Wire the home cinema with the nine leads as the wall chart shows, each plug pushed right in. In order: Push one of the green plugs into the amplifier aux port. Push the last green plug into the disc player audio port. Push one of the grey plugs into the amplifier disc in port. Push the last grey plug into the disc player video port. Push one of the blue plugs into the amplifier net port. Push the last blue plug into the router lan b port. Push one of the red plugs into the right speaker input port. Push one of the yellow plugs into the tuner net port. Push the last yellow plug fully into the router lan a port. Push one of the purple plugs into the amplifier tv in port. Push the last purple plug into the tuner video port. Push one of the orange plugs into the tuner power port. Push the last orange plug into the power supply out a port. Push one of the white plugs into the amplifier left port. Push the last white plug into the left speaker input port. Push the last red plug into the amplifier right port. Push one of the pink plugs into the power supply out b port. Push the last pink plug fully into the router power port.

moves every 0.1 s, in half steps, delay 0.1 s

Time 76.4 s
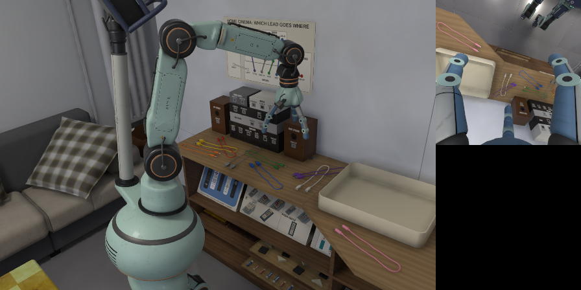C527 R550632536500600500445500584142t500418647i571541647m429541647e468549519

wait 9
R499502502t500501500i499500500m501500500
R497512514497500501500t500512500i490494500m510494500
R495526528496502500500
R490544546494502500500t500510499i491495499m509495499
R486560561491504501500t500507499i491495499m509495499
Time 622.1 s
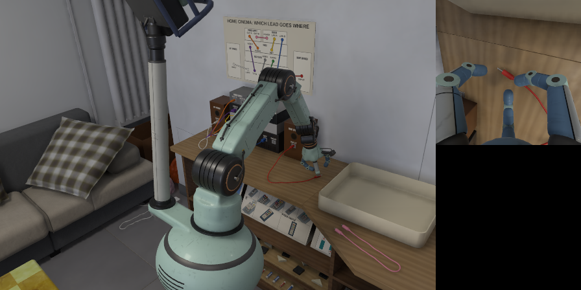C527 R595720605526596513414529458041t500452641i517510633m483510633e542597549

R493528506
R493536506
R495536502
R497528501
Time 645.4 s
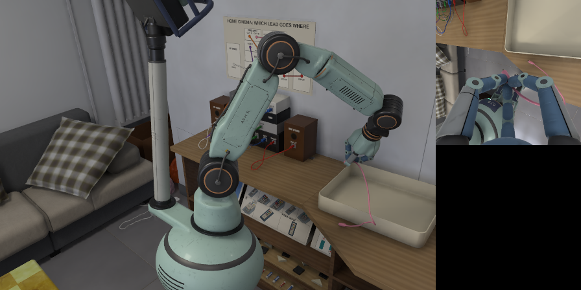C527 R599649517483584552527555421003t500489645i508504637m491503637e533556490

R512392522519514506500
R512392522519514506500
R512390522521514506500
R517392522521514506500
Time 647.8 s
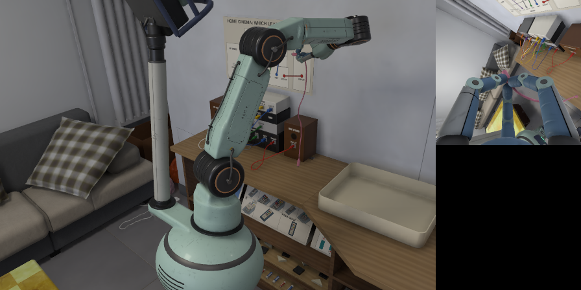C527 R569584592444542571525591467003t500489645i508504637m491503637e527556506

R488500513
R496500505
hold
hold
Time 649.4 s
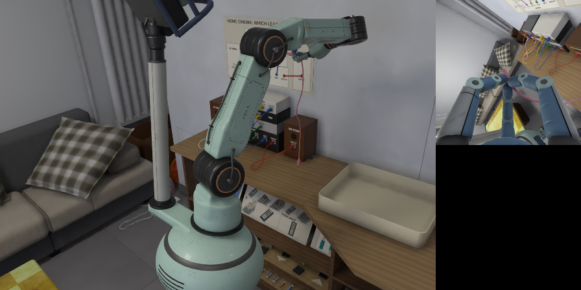C527 R567584594441541570526591468003t500489645i508504637m491503637e528557507

B500504500
B500509500
R497500501 B500514500
B500519500
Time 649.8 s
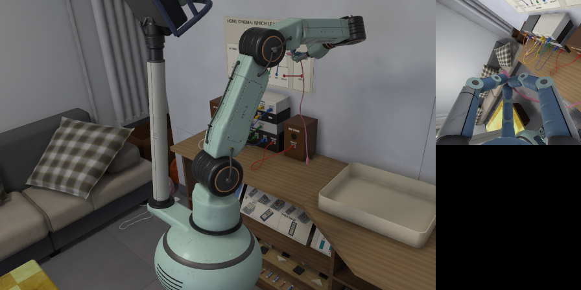C527 R564584596441541570526591468003t500489645i508504637m491503637e525557510

B500523500
B500527499
B501530499
B501533500
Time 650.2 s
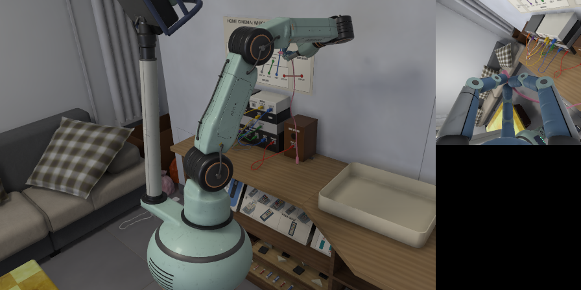C527 R557584603442541570526591468003t500489645i508504637m491503637e519557515

B500535500
B500537500
B500537500
B500537500
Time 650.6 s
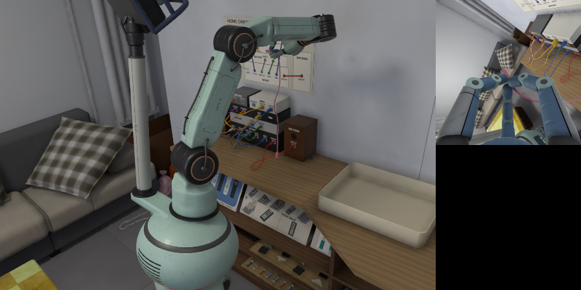C527 R545584615442541570526591468003t500489645i508504637m491503637e506557529

B501536499
B501536499
B500534500
B500531500
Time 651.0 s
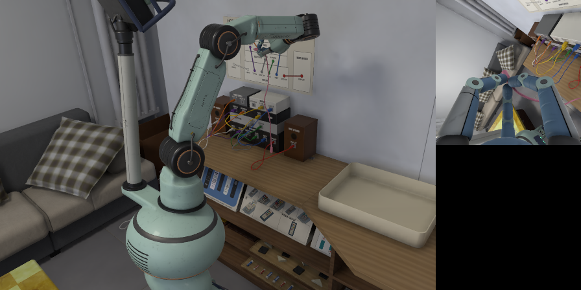C527 R534585626442541570526591468003t500489645i508504637m491503637e495557539

B500527500
B500523499
B500520499
B500516500
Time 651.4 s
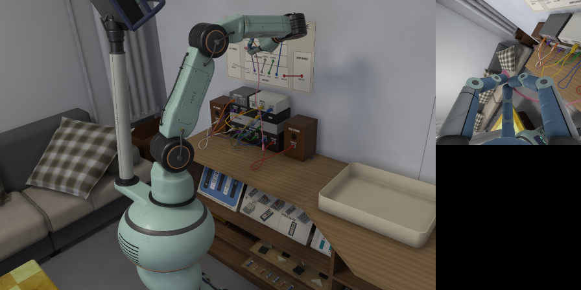C527 R527584633442541570526591468003t500489645i508504637m491503637e489557545

B500511500
B500505500
hold
hold
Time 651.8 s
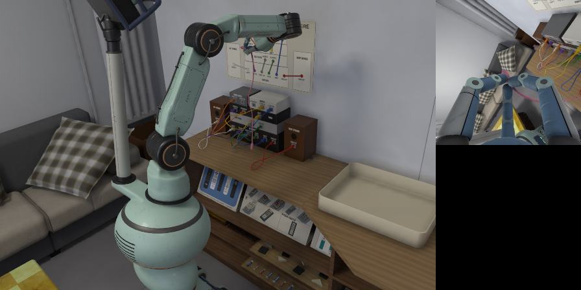C527 R524585635442541570526591468003t500489645i508504637m491503637e485557549

hold
hold
hold
hold
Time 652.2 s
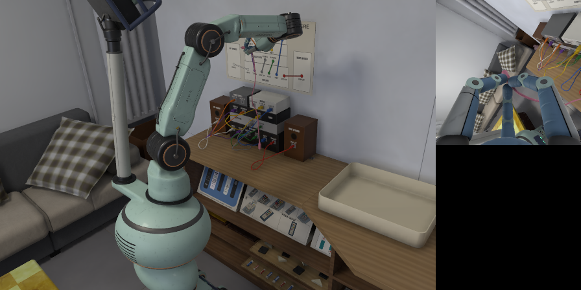C527 R525584635442541570526591468003t500489645i508504637m491503637e485557549

hold
hold
hold
hold
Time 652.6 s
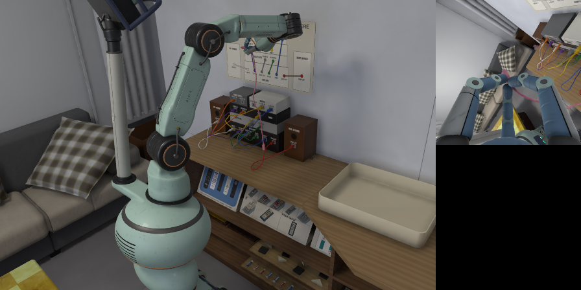C527 R525584635442541570526591468003t500489645i508504637m491503637e485557549

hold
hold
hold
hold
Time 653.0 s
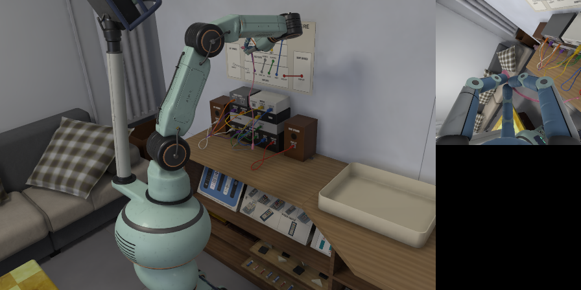C527 R525584635442541570526591468003t500489645i508504637m491503637e485557549

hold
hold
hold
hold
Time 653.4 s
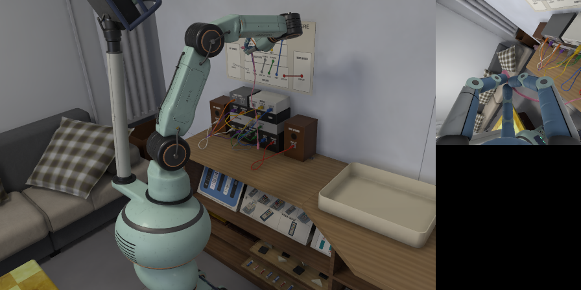C527 R525584635442541570526591468003t500489645i508504637m491503637e485557549

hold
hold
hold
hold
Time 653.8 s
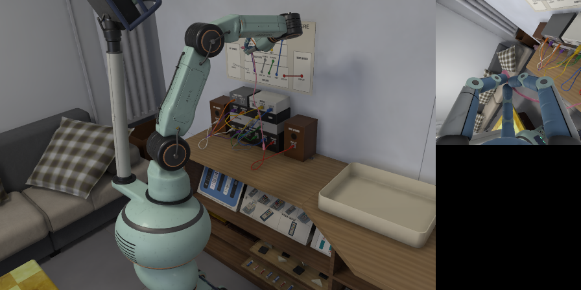C527 R525584635442541570526591468003t500489645i508504637m491503637e485557549

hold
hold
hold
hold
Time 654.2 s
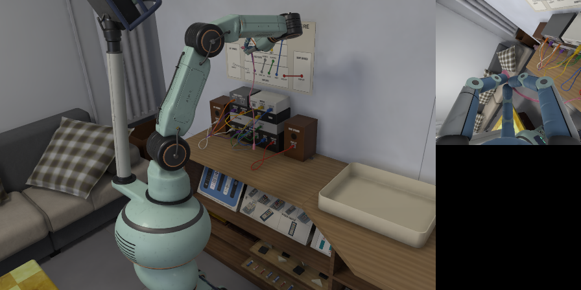C527 R525584635442541570526591468003t500489645i508504637m491503637e485557549

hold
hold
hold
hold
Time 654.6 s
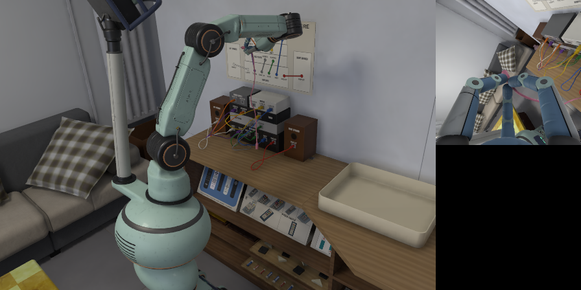C527 R525584635442541570526591468003t500489645i508504637m491503637e485557549

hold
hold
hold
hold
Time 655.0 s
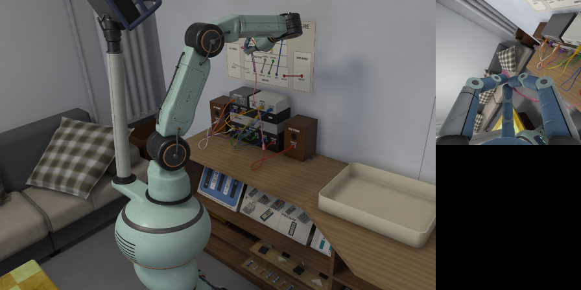C527 R525584635442541570526591468003t500489645i508504637m491503637e485557549

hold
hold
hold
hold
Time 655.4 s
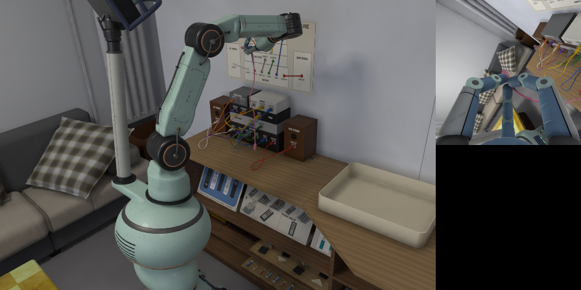C527 R525584635442541570526591468003t500489645i508504637m491503637e485557549

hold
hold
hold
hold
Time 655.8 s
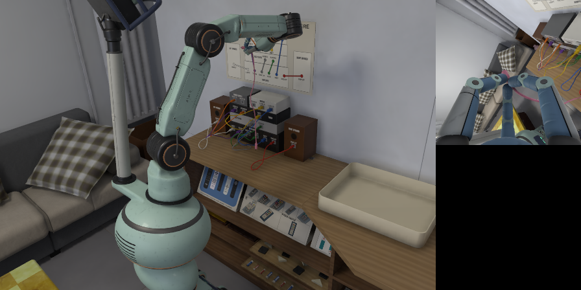C527 R525584635442541570526591468003t500489645i508504637m491503637e485557549

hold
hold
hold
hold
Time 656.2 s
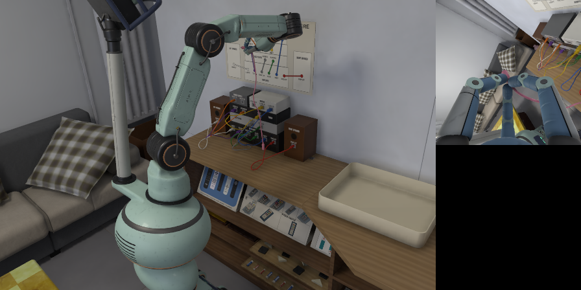C527 R525584635442541570526591468003t500489645i508504637m491503637e485557549

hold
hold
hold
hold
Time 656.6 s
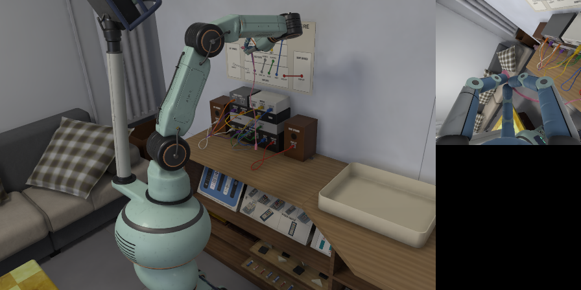C527 R525584635442541570526591468003t500489645i508504637m491503637e485557549

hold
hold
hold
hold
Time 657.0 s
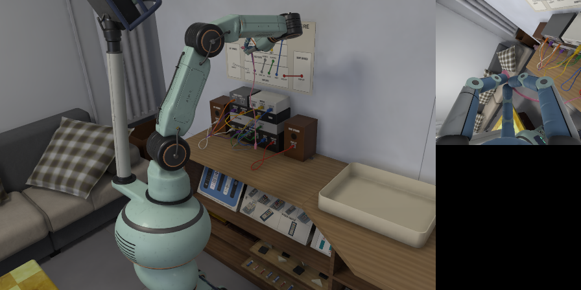C527 R525584635442541570526591468003t500489645i508504637m491503637e485557549

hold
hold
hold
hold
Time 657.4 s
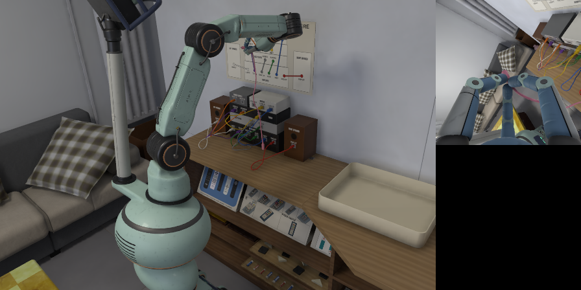C527 R525584635442541570526591468003t500489645i508504637m491503637e485557549

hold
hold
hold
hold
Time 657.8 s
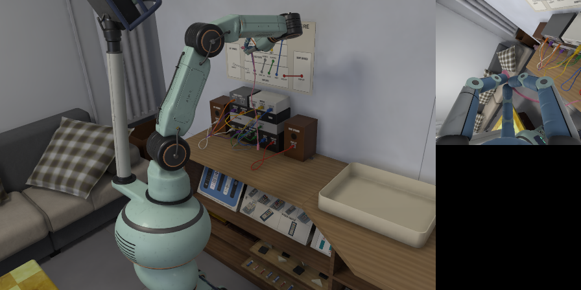C527 R525584635442541570526591468003t500489645i508504637m491503637e485557549

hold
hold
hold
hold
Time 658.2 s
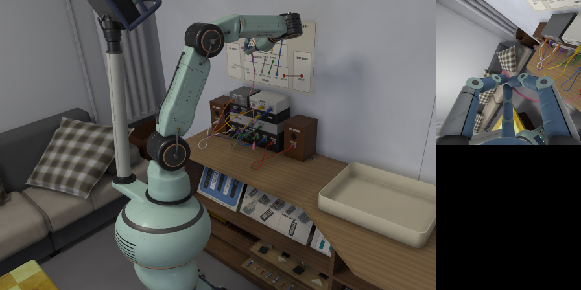C527 R525584635442541570526591468003t500489645i508504637m491503637e485557549

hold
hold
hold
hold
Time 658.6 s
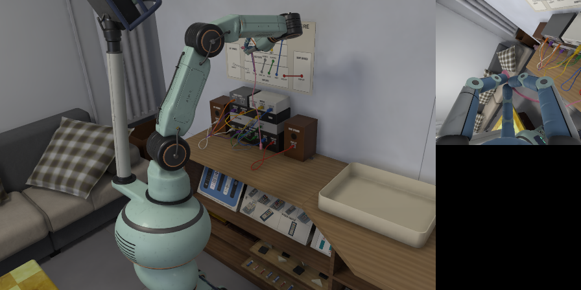C527 R525584635442541570526591468003t500489645i508504637m491503637e485557549

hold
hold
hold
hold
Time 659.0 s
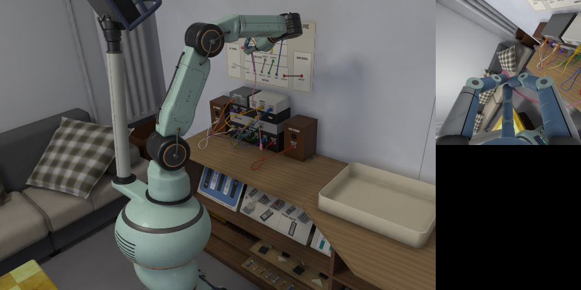C527 R525584635442541570526591468003t500489645i508504637m491503637e485557549

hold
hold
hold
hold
